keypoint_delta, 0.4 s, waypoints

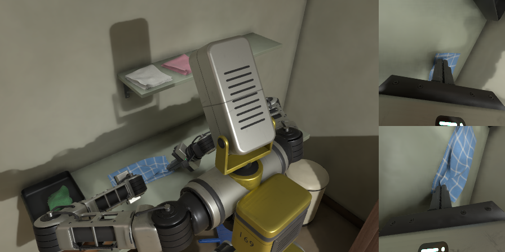R -78 899 910, -69 71 13, -69 -71 17, 2. L -259 898 796, -41 71 58, -45 -71 54, 2. Base. Camera 917, 0 60 80, 100 0 0

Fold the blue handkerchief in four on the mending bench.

R505501497498497500504503498 L499501499502503498498497503
